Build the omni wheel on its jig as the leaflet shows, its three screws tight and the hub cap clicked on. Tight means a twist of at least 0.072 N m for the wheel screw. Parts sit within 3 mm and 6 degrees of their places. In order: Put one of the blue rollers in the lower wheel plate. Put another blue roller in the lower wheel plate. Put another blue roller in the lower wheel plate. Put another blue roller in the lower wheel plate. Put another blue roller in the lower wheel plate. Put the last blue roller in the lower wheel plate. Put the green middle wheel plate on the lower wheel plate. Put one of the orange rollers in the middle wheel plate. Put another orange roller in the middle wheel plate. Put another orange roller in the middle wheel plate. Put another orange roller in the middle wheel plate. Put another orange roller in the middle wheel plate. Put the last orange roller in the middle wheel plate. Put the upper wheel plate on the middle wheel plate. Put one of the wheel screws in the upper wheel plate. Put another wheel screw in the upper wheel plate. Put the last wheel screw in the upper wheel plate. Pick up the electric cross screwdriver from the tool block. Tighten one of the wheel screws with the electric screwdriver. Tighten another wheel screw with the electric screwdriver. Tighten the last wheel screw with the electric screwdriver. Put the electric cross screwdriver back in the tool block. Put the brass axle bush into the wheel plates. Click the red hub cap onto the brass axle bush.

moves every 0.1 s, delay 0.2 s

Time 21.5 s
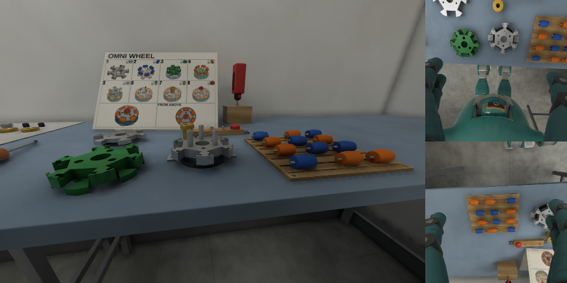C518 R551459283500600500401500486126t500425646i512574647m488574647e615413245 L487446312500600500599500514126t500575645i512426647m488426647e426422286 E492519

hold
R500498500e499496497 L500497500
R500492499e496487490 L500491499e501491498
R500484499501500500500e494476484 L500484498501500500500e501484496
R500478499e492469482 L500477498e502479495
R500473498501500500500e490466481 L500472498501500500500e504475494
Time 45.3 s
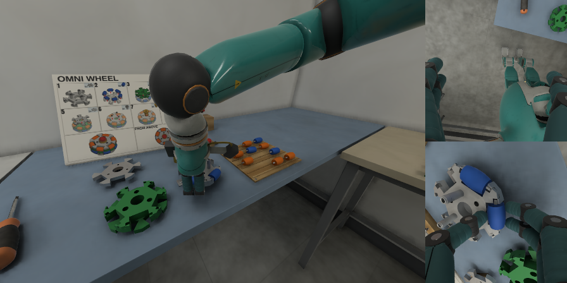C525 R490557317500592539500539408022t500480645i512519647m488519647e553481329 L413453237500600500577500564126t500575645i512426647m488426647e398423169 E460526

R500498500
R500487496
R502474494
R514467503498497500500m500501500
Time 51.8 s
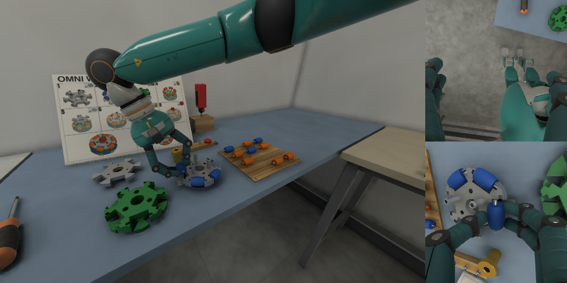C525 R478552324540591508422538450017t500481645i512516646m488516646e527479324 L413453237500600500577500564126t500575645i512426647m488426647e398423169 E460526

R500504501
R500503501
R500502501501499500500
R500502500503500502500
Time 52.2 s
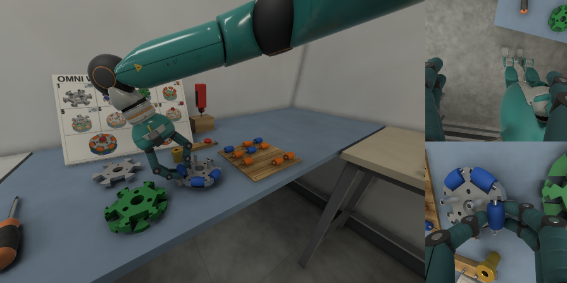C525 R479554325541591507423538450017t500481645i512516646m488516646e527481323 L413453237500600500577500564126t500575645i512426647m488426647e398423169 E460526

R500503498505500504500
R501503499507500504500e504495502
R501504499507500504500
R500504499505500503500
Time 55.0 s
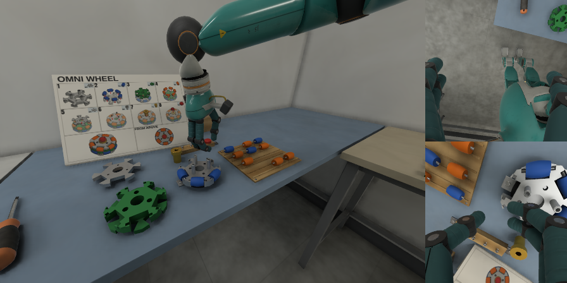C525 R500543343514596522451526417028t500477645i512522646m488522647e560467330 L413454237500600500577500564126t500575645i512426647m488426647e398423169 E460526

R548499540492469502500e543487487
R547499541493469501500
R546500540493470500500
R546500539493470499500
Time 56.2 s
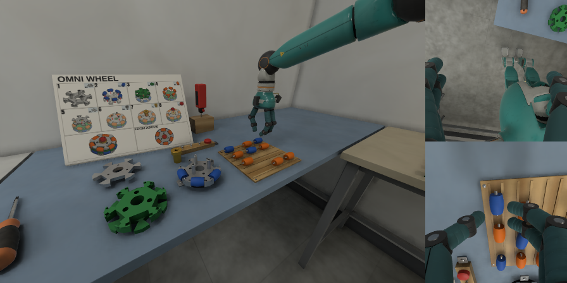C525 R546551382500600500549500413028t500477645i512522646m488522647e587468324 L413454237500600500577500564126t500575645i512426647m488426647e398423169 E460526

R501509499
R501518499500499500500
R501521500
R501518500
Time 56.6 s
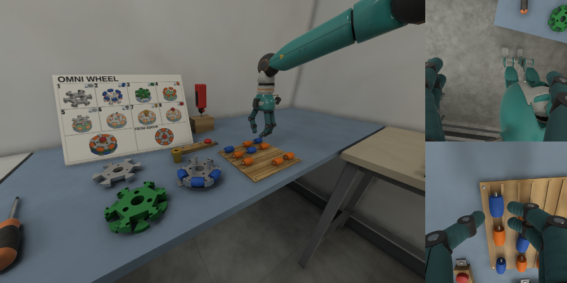C525 R547553382500600500549500413028t500477645i512522646m488522647e587468325 L413454237500600500577500564126t500575645i512426647m488426647e398423169 E460526

R500512500
R500506500
hold
hold
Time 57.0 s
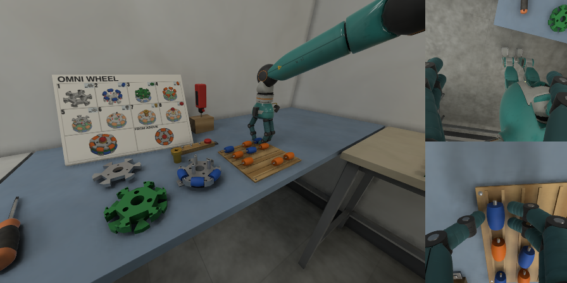C525 R547560382500600500550500413028t500477645i512522646m488522647e586472325 L413454237500600500577500564126t500575645i512426647m488426647e398423169 E460526

R500501500
Rt500504500i500496500m500496500
Ri500495500
Rt500504500m500496500
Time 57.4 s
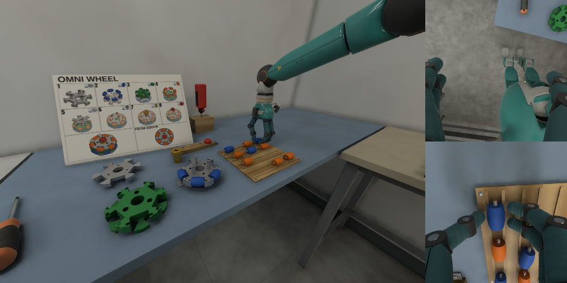C525 R547560382500600500550500413027t500477645i512522646m488522646e586473325 L413454237500600500577500564126t500575645i512426647m488426647e398423169 E460526

Rt500504500i500495500m500496500
Rt500499500i500495500m500499500
Rt500502499i500499499
R500498500t500507497i500497498m500496498
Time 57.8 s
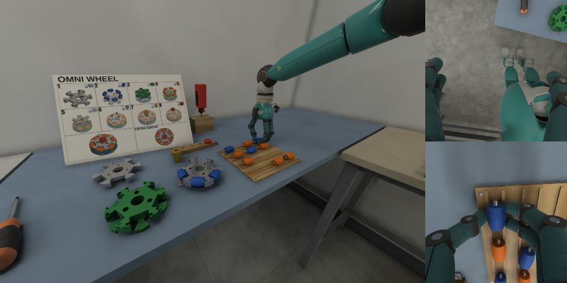C525 R547560382500600500550500413019t500481646i512517647m488518647e586473325 L413454237500600500577500564126t500575645i512426647m488426647e398423169 E460526

R500486500t500512496i500494498m500494498
R498472498501498501500i500493497m500493497
R489462489502489503500i500492498
R480461479503479505500m500492498
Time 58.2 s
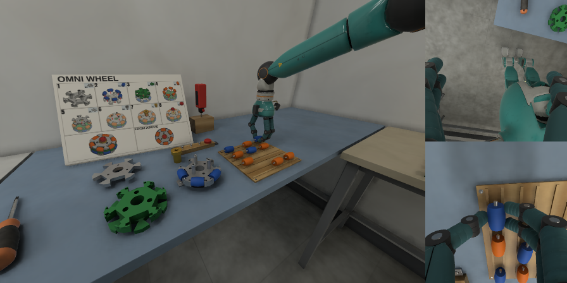C525 R547556382500600500550500413018t500482645i512517646m488517646e586471325 L413454237500600500577500564126t500575645i512426647m488426647e398423169 E460526

R472473470504471507500e516479491
R467489465503466508500i500492497
R464497464502464509500
R465500464500464510500
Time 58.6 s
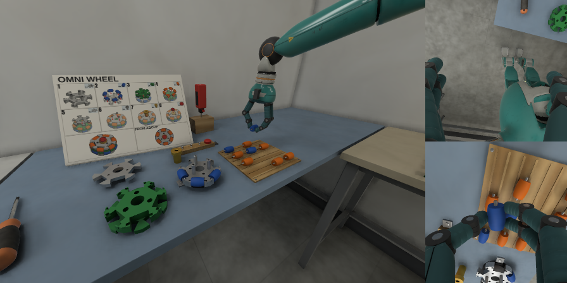C525 R537543372491599504576510436017t500482645i512517647m488517646e594462321 L413454237500600500577500564126t500575645i512426647m488426647e398424169 E460526

R465500465499464511500
R464500466498464511500
R464501466497464510500
R464502466496465509500
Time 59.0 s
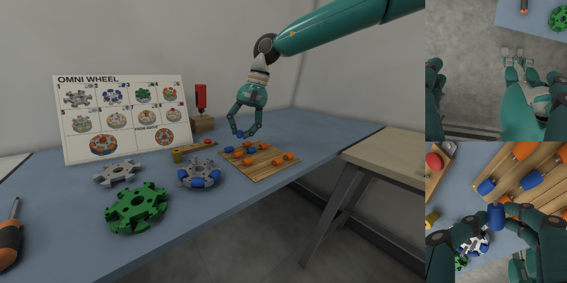C525 R521543356476597495596523485017t500482645i512516646m488517646e595462320 L413454237500600500577500564126t500575645i512426647m488426647e398424169 E460526

R467510469495468507500
R472519473494472506500e474520511
R482523483496482504500
R492522493499492502500
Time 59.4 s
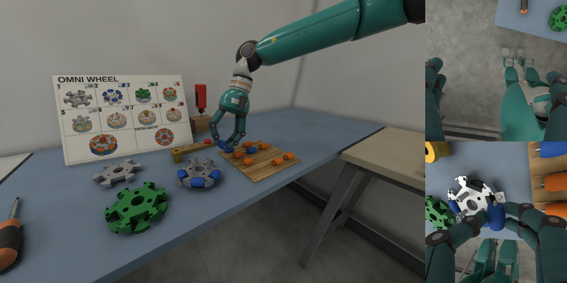C525 R505546341472593475588536531017t500482645i512516646m488517646e588468324 L413454237500600500577500564126t500575645i512426647m488426647e398423169 E460526

R499513499
hold
hold
R500500500
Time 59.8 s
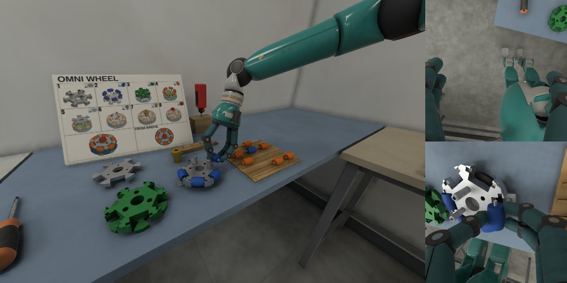C525 R502553338472591470583539541017t500482645i512516646m488517646e582474326 L413453237500600500577500564126t500575645i512426647m488426647e398423169 E460526

hold
hold
R500502500
R499505500499500500500
R499506500
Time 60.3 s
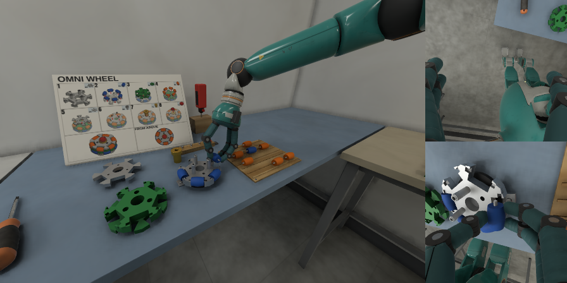C525 R502553338472591470583539541017t500482645i512516646m488517646e582474326 L413454237500600500577500564126t500575645i512426647m488426647e398423169 E460526

R499505500
R499503500
R499503501
R500503501503500501500
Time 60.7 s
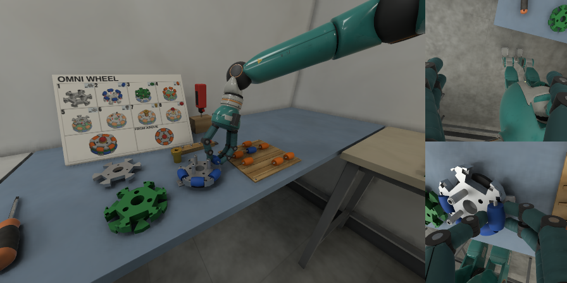C525 R502555338472591469583539540017t500482645i512516646m488517646e582475326 L413454237500600500577500564126t500575645i512426647m488426647e398423169 E460526

R501503499505500503500
R501503498507500504500
R501503498508500504500
R501503499505500503500
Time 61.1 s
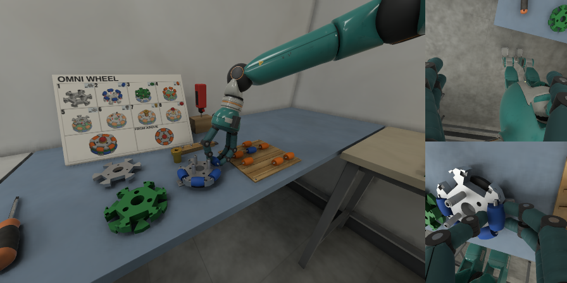C525 R502556338470591472582539542017t500482645i512516646m488517646e583475326 L413454237500600500577500564126t500575645i512426647m488426647e398423169 E460526

R500504499502500502500
hold
hold
Rt500507498i500494498m500493498
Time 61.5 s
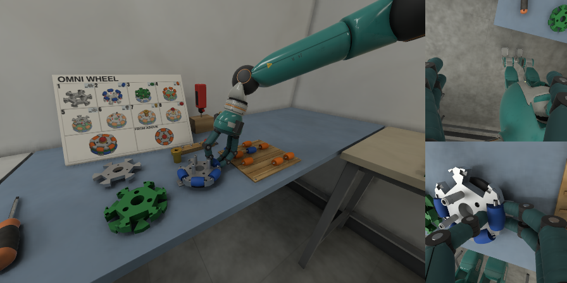C525 R502558337466592480580539545017t500482645i512516646m488517646e586475325 L413454237500600500577500564126t500575645i512426647m488426647e398423169 E460526

Rt500503499i500498499m500497499
Rt500499500i500501500m500501500
Rt500498500i500502500m500502500
Rt500497500i500503500m500503500
Rt500497500i500503500m500503500
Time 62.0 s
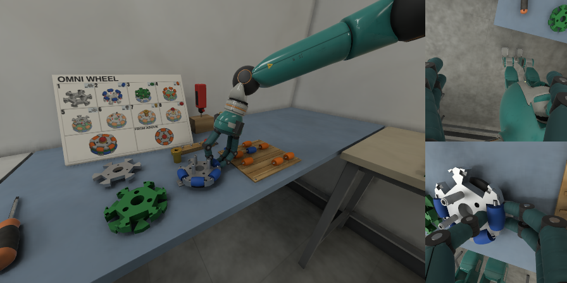C525 R502558337466592480580540545019t500481645i512518646m488518647e586475325 L413454237500600500577500564126t500575645i512426647m488426647e398423169 E460526

Rt500497500
hold
R501499500i500501500m500501500
R503490502i500501500
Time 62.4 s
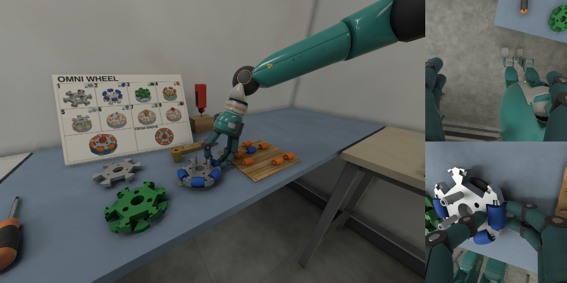C525 R502558337466592480580540545025t500478645i512521647m488521647e586475325 L413454237500600500577500564126t500575645i512426647m488426647e398423169 E460526

R507478505501499500500
R508470508502492498500
R508469511503482496500
R506477516504474495500t500499501
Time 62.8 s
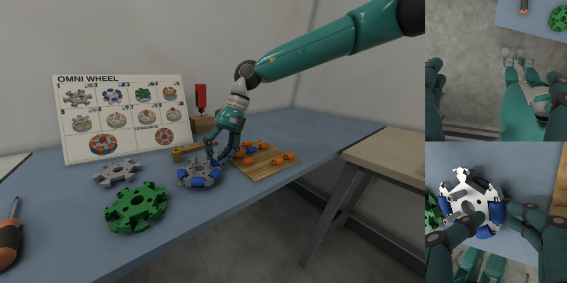C525 R503553338466592480580539546027t500478645i512522647m488522647e588472324 L413454237500600500577500564126t500575645i512426647m488426647e398423169 E460526

R506488519506469494500
R507495520507466494500
R507497519508466495500
R507499518509466496500e485497504
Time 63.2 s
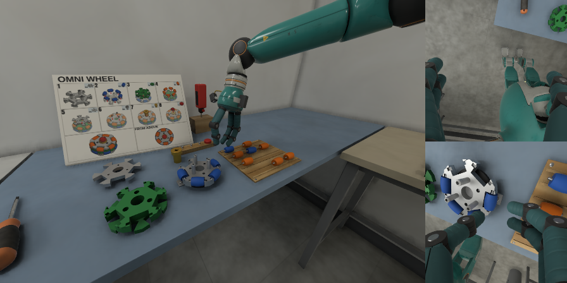C525 R507543345481595477561530574028t500477646i512522647m488522647e583469326 L413454237500600500577500564126t500575645i512426647m488426647e398423169 E460526

R508500519509466497500e488496503
R508502519509466499500
R509504519510466500500
R509508518509468501500
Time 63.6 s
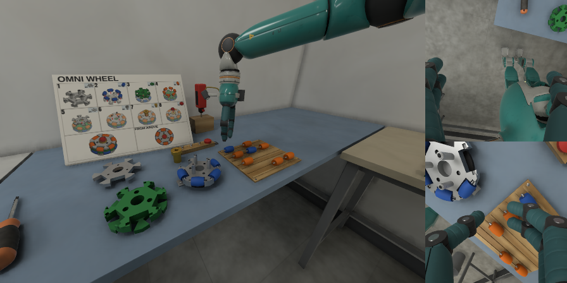C525 R511542353497599484516517597028t500476646i512522647m488522647e576469328 L413453237500600500577500564126t500575645i512426647m488426647e398423169 E460526

R508512516508471502500
R505515511506479502500
R503516506503488501500
R501512503502494500500
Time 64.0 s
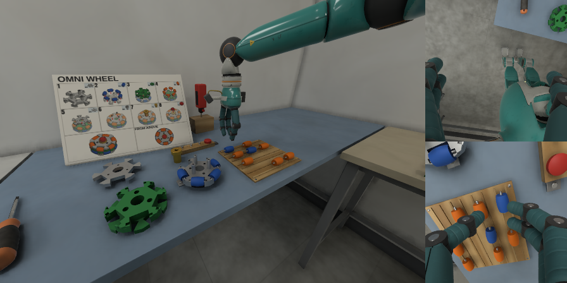C525 R515546362501600497468503595028t500476646i512522647m488522647e577470328 L413454237500600500577500564126t500575645i512426647m488426647e398423169 E460526

R500504501501498500500
hold
hold
R500510499
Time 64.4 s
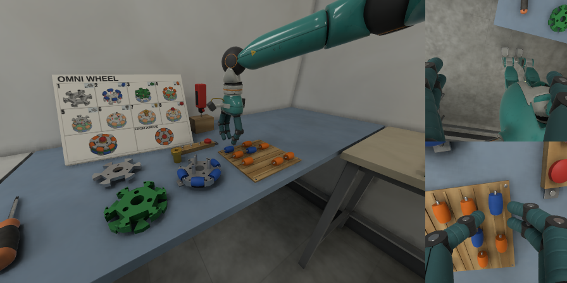C525 R515551363500600500457500590028t500476646i512522647m488522647e578472328 L413454237500600500577500564126t500575645i512426647m488426647e398423169 E460526

R499519499
R499521499
R499517500
R500511500
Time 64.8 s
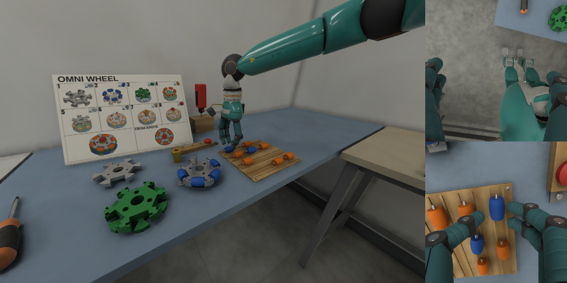C525 R515556363500600500457500590028t500476646i512522647m488522647e577474328 L413454237500600500577500564126t500575645i512426647m488426647e398423169 E460526

R500506500
hold
hold
hold
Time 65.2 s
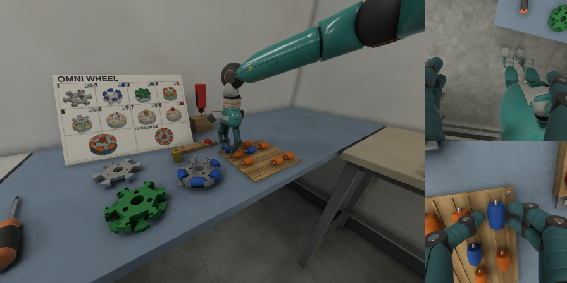C525 R515560363500600500457500590028t500476646i512522647m488522647e576476328 L413453237500600500577500564126t500575645i512426647m488426647e398423169 E460526

Rt500506500i500495500m500495500
hold
Rt500506500i500495500m500495500
Ri500495500m500495500
Rt500504498i500498499m500497499
Rt500508497i500495498m500495498
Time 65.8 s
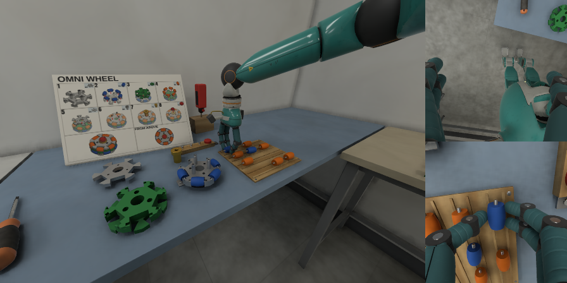C525 R515560363500600500457500590020t500481646i512518647m488518647e576476328 L413454237500600500577500564126t500575645i512426647m488426647e398423169 E460526

R500493500t500512495i500492497m500492497
R500480499499501500500i500492497m500492497
R493468495496504500500t500512496i500491497m500491497
R483462487491509500500
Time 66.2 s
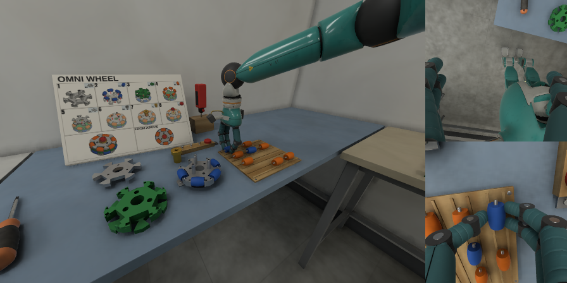C525 R515559363500600500457500590018t500482646i512518647m488517647e576476328 L413454237500600500577500564126t500575645i512426647m488426647e398423169 E460526

R471467478485515500500
R461482471480520501500
R459500469479521502500e470511503
R464515472481518503500
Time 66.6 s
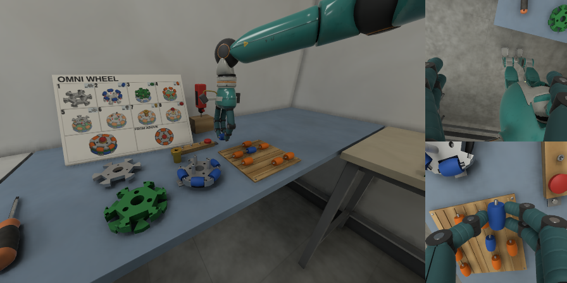C525 R508544357499599487470512595017t500483646i512517647m488517647e572472329 L413453237500600500577500564126t500575645i512426647m488426647e398423169 E460526

R475522480487513504500
R488524489493507502500
R496517497
hold
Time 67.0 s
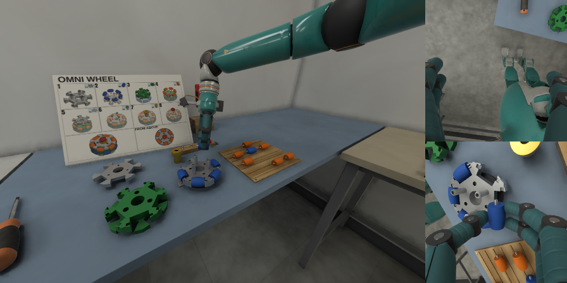C525 R492549345488592462494537593017t500483646i512517647m488517647e562479329 L413454237500600500577500564126t500575645i512426647m488426647e398423169 E460526

R501502500
hold
hold
R500502500
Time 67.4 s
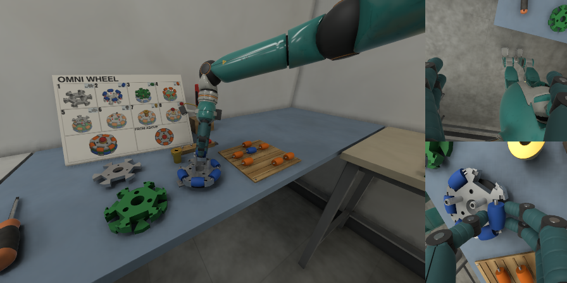C525 R491553344487591461496539592017t500483646i512517647m488517647e561482329 L413454237500600500577500564126t500575645i512426647m488426647e398423169 E460526

R499504499500499501500
R499504499
R500503500
R501503500
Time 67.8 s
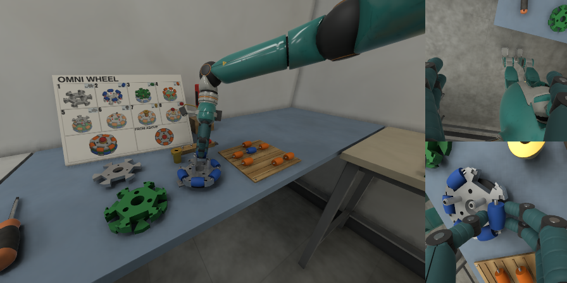C525 R491554344487591461495539592017t500483646i512517647m488517647e561482329 L413454237500600500577500564126t500575645i512426647m488426647e398423169 E460526

R501503500500500499500
R500502500500500497500
R499502500500500494500
R498503500500500492500
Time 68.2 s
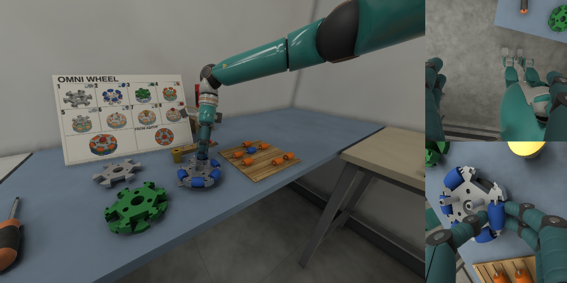C525 R491556344487591461495539592017t500483646i512517647m488517647e561483329 L413454237500600500577500564126t500575645i512426647m488426647e398423169 E460526

R498503500500500491500
R498504500500500494500
R499504500501500497500
hold
